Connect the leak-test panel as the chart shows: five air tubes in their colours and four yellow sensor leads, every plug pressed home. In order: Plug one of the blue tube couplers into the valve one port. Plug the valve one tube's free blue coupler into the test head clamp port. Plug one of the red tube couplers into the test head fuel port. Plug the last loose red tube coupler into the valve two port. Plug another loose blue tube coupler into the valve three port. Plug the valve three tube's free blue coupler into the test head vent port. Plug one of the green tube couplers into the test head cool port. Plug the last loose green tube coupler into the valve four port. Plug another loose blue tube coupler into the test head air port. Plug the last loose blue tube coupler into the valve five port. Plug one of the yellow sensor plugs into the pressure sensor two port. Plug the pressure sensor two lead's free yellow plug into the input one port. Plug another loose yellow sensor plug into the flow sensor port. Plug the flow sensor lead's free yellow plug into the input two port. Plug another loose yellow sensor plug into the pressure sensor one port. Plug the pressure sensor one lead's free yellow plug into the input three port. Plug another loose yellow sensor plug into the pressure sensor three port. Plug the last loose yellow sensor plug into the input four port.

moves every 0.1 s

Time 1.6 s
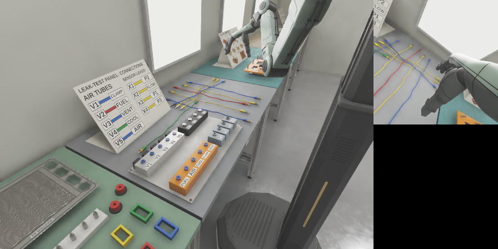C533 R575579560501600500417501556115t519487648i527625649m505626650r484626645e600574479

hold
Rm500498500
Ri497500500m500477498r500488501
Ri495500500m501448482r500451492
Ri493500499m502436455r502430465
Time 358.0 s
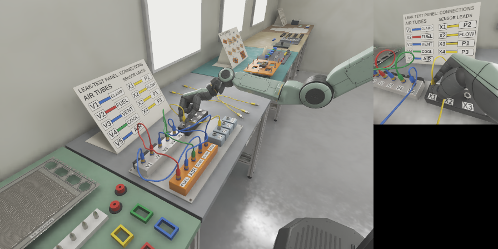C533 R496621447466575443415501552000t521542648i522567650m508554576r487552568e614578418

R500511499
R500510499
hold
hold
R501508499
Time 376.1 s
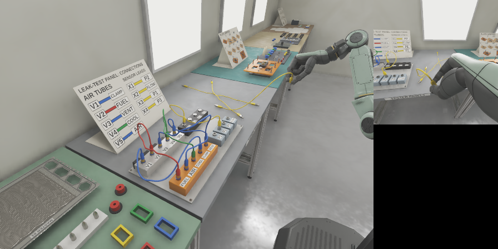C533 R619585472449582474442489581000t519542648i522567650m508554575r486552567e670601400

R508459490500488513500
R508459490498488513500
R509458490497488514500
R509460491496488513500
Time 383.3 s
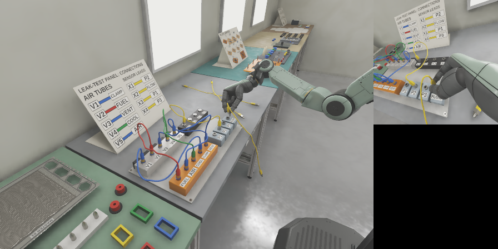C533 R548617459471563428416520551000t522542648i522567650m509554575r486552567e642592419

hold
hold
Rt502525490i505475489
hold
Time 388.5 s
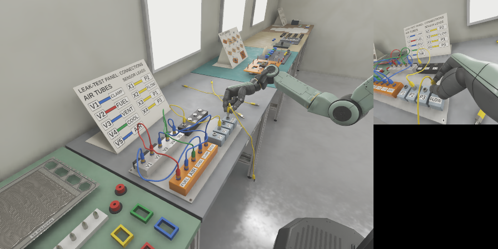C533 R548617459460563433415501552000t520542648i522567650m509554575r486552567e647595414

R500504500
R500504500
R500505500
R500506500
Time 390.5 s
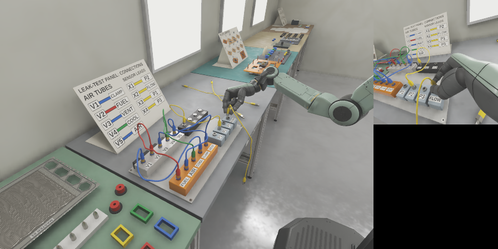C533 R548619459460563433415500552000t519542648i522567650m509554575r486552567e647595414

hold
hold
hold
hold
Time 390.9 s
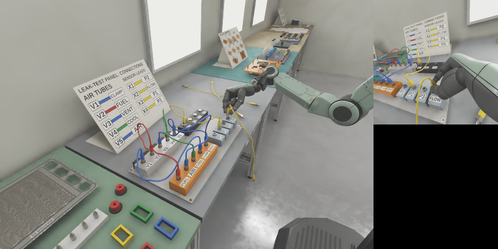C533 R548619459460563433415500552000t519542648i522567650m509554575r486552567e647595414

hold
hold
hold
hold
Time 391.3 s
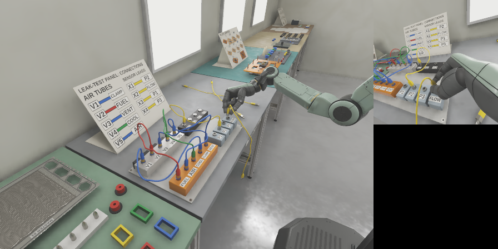C533 R548619459460563433415500552000t519542648i522567650m509554575r486552567e647595414

hold
hold
hold
hold
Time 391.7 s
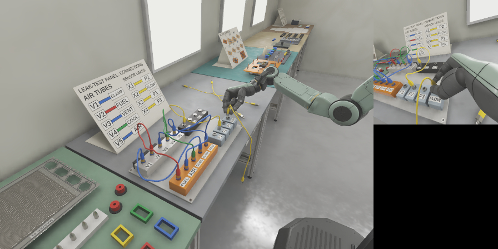C533 R548619459460563433415500552000t519542648i522567650m509554575r486552567e647595414

hold
Rt507525490
hold
hold
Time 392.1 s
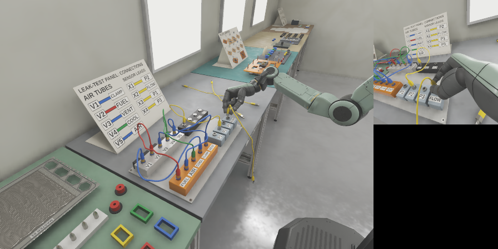C533 R548619459460563433415500552000t519542648i522567650m509554575r486552567e647595414

hold
hold
hold
hold
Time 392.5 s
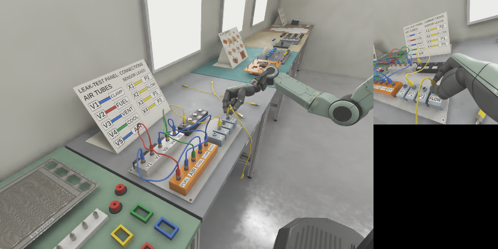C533 R548619459460563433415500552000t519542648i522567650m509554575r486552567e647595414

hold
hold
hold
hold
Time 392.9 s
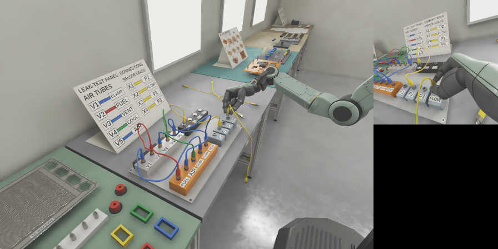C533 R548619459460563433415500552000t519542648i522567650m509554575r486552567e647595414

hold
hold
hold
hold
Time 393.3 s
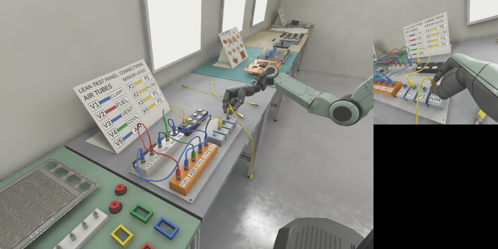C533 R548619459460563433415500552000t519542648i522567650m509554575r486552567e647595414

hold
hold
R501500499
R501499498
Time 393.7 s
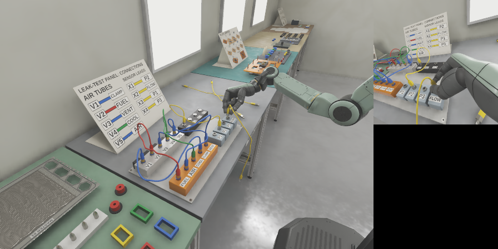C533 R548619459460563433415501552000t520542648i522567650m509554575r486552567e647595414

hold
hold
hold
R500500500
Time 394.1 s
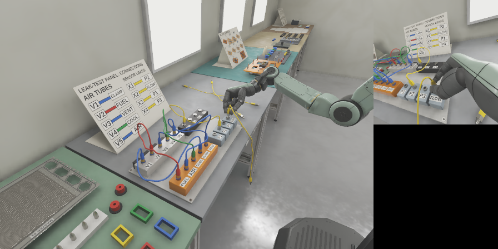C533 R548619459460563433415501552000t520542648i522567650m509554575r486552567e647595413

R501501500
hold
R500502500
R500503500
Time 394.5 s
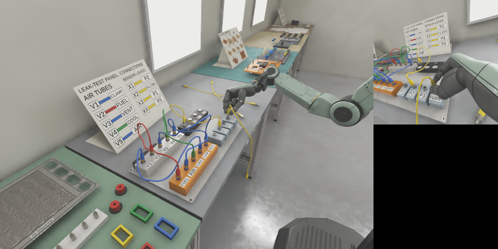C533 R548619459460563433415500552000t520542648i522567650m509554575r486552567e647595413

R500504499
R500504499
R500505500
R500505500
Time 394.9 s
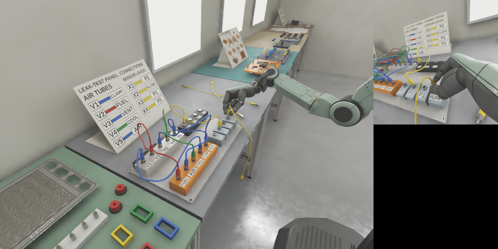C533 R548620459460563433415500552000t520542648i522567650m509554575r486552567e647595413

R500505499
R501505499
R500500500500500500500
hold
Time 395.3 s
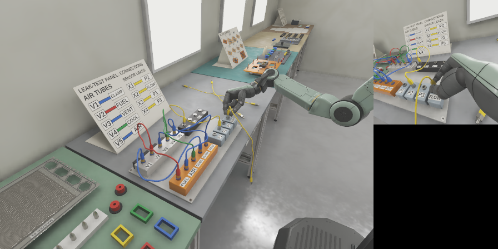C533 R548621459459563433415500552000t521542648i522567650m509554575r486552567e647595413

hold
hold
hold
hold
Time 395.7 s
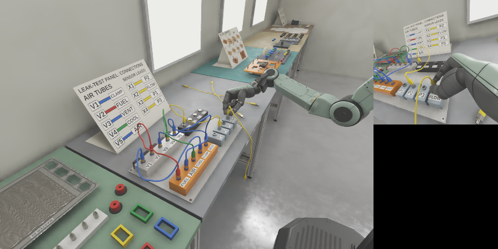C533 R548621459459563433415500552000t521542648i522567650m509554575r486552567e647595413

R501503499
R501506499
R500509499500500499500
R500511500
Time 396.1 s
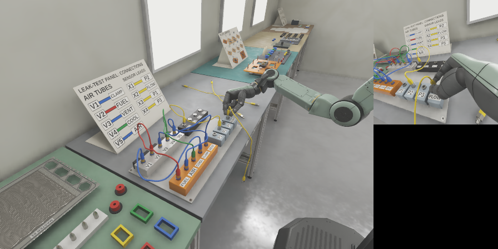C533 R548621459459563434415500552000t521542648i522567650m509554575r486552567e647595413

R500511499
hold
hold
R500504498t502524491
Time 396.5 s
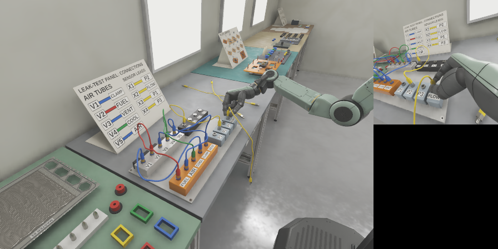C533 R548622459459563433415500552000t522542648i522567650m509554575r486552567e647595413

R500501498
R500498498
R501496499
hold
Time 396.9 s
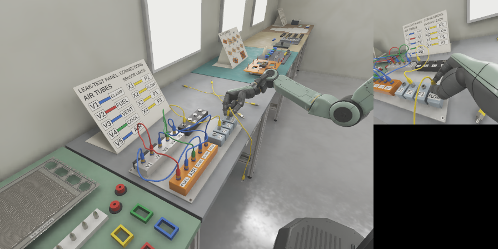C533 R548622459460563434415501552000t520542648i522567650m509554575r486552567e647595413

R500497499
hold
Rt506525490
hold
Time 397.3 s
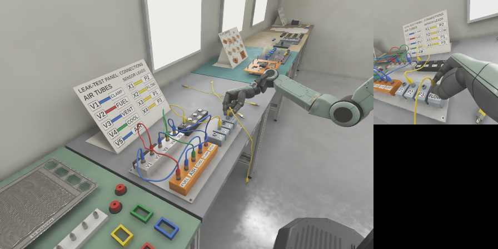C533 R548622459460563433415501552000t519542648i522567650m509554575r486552567e647595413

hold
hold
hold
hold
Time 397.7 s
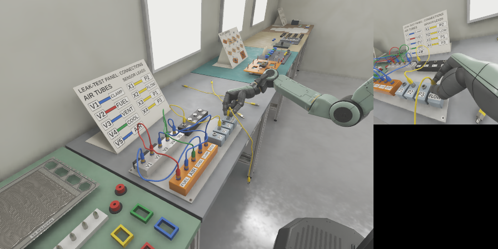C533 R548622459460563433415501552000t519542648i522567650m509554575r486552567e647595413

hold
hold
hold
hold
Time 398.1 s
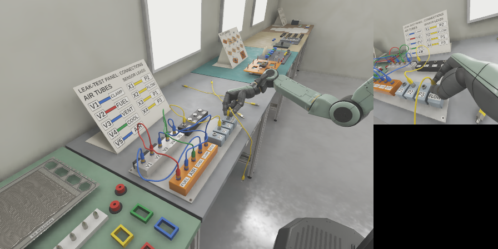C533 R548622459460563433415501552000t519542648i522567650m509554575r486552567e647595413

hold
hold
hold
hold
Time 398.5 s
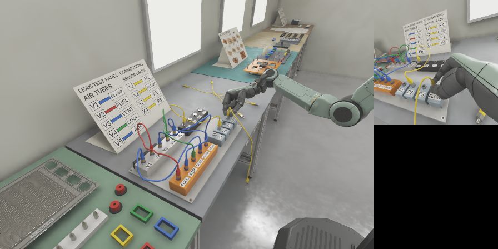C533 R548622459460563433415501552000t519542648i522567650m509554575r486552567e647595413

hold
hold
hold
hold
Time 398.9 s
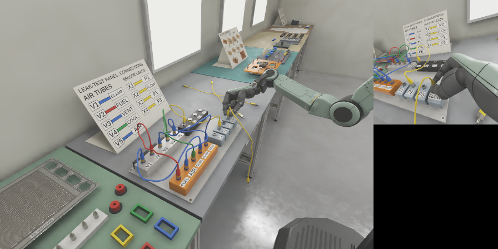C533 R548622459460563433415501552000t519542648i522567650m509554575r486552567e647595413

hold
hold
hold
hold
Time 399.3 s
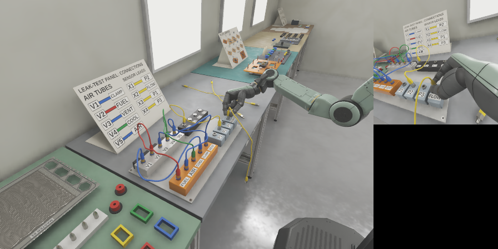C533 R548622459460563433415501552000t519542648i522567650m509554575r486552567e647595413

hold
R501499499
hold
Rt507525491
R500499500
Rt505515495i503484494
Rt500503499i500497499
Rt499500500i500501500
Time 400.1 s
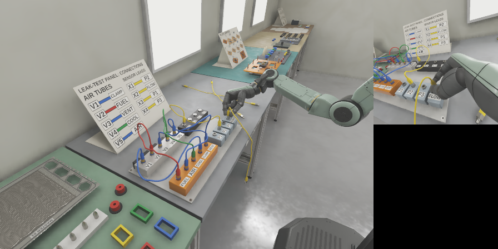C533 R548622459460563433415501552000t519542648i522568650m509554575r486552567e647595413

Rt500499500
Ri500501500
Rt501500500
Rt501497499i500504499
Rt501493500i499509499m500500502r500498505
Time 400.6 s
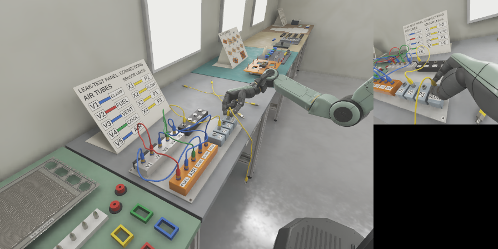C533 R548621459460563433415501552004t519539648i522571650m509554575r486552567e647595413

Rt501493500i499508500m500499508r500499506
Rt500497501i499504501m500499506r500500508
Rm499499509r501499507
Rt500502500m499501505
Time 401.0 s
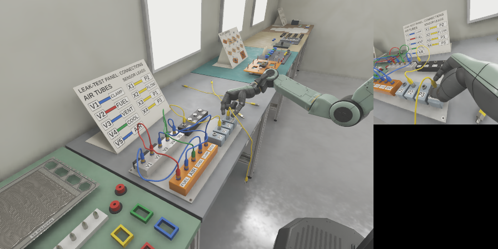C533 R548621459460563433415501552013t519533649i521578650m508553583r486550576e647595413

Rt500501500m499502504r500498504
Rm500500503r500499502
R502497502m500500502
R505490508
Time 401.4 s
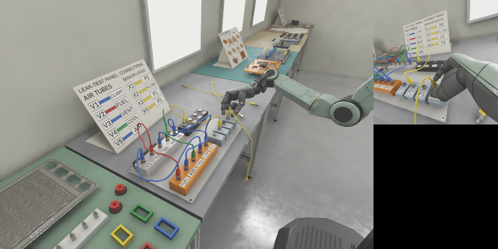C533 R548621459460563433415501552012t520534649i521578651m508553588r487548579e647595413

R508481513m500499502
R512473515
R514466512499500501500t500498500i500502499
R514457504497500502500t500497500i499504499
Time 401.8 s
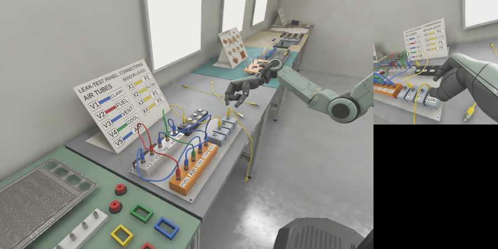C533 R553609465459562433415500552012t519534649i521578650m508552590r487548579e648594417

R517453495497499501500t500497500i499504500
R521455487498499501500
R527465480
R535485472501499499500
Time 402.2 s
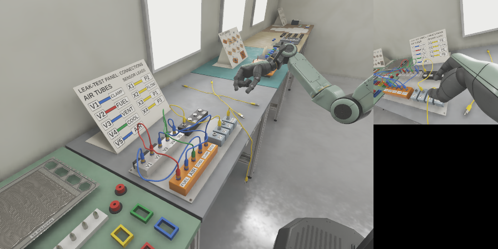C533 R563591460458560432415500553017t519531649i520582650m508552590r487548579e651595415

R539502467502499497500
R540511466503499497500
R540516466504499497500
R539521468504499497500
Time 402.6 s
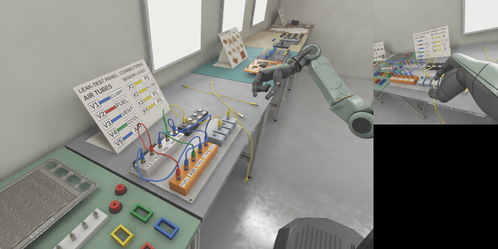C533 R580594445460566436415500553017t519531649i520582650m508552590r487548579e661601399

R535527471503498498500
R530537478
R522547487
R513552497498499500500
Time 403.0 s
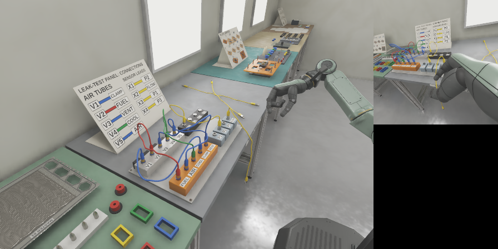C533 R592607436462568438415500552017t519531649i520582650m508552590r487548579e669603381

R506554504497500501500
R503555508497500501500
R503555508497500501500
R503554507497500501500
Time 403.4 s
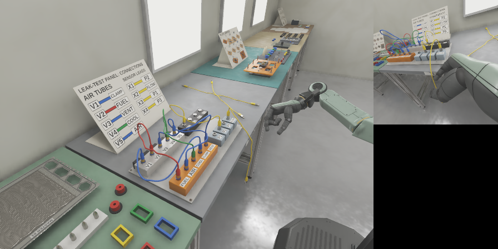C533 R595634438460564434414501552017t519531649i520582650m508552590r487548579e670603380

R502555506498501501500
R500555505499502501500
R497554504500504499500
R493553501502506498500
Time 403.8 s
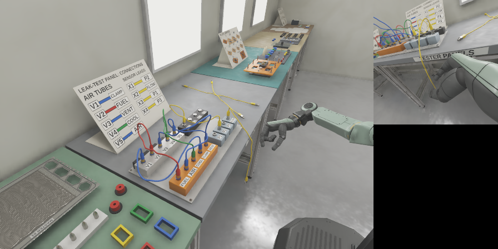C533 R595659440458560432416501554017t519531649i520582650m508552590r487548579e668603385

R490552498504508497500
R487550496506510495500
R484547495506512494500
R483544493506512494500
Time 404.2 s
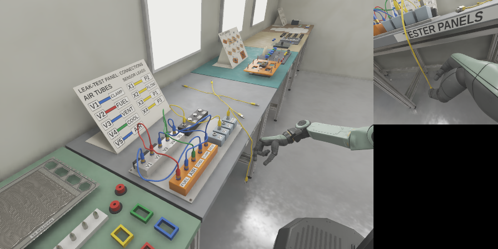C533 R589681439453566442424503565017t519531649i520582650m508552590r487548579e668603386

R486538494505510494500
R491527496504507496500
R495514498503504498500
R498505499502502499500
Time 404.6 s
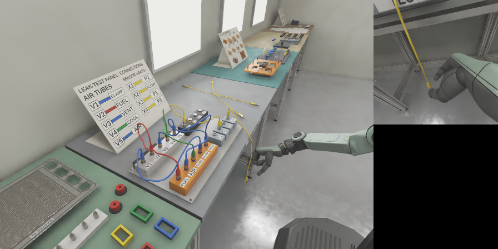C533 R584694438452572450431504572017t519531649i520582650m508552590r487548579e667603386

hold
hold
hold
hold
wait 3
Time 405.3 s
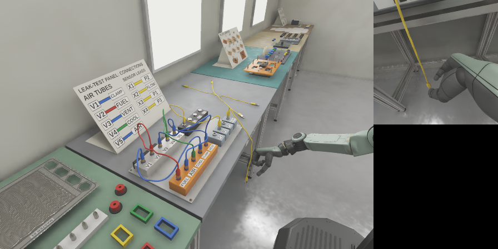C533 R584695437452573451431503573017t519531649i520582650m508552590r487548579e667603386

R496503503502496498500
R492506505504491497500
R489508507506487496500
R488510506507486495500
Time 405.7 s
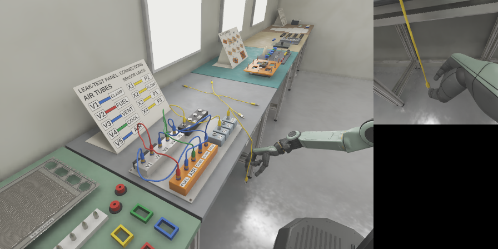C533 R582697439459576450425503566017t519531649i520582650m508552590r487548579e663602393

R487511500507488496500
R487513493506491498500
R489513489503495499500
R491511488
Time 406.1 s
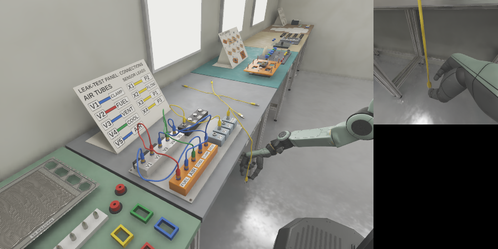C533 R577703437471582451415501553017t519531649i520582650m508552590r487548579e656600400

R495508491
R498505495
R499502498
hold
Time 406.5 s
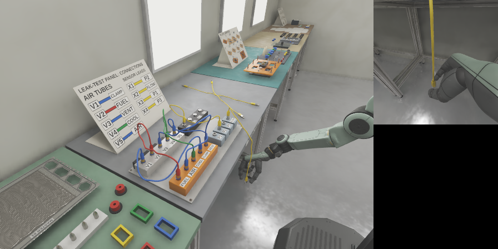C533 R575706435471582451415501553017t519531649i520582650m508552590r487548579e655600401

hold
Rt500504500i500496500
Rt500506500i501494500
Ri501494500
Rt500504500i501494500
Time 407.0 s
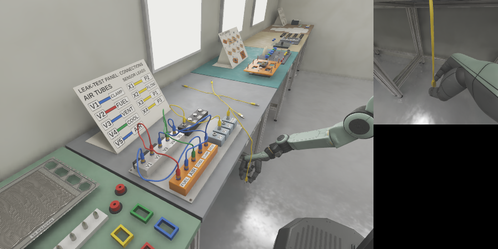C533 R575706435471582451415501553009t519536649i521576650m508552590r487548579e655600401

Rt500504500i500494500
Rt500504500i500494500
Rt500504500i501494500
Rt500504500i501494500
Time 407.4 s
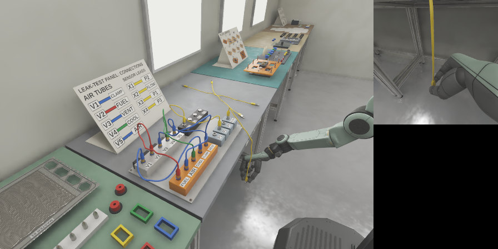C533 R575706435471582451415501553002t520540649i521570651m508552590r487548579e655600401

Rt500504499i501494498
Rt501514495i502485494m500500497r500500498
Rt503525490i504477489m500499496r500500496
Rt504528489i505475488
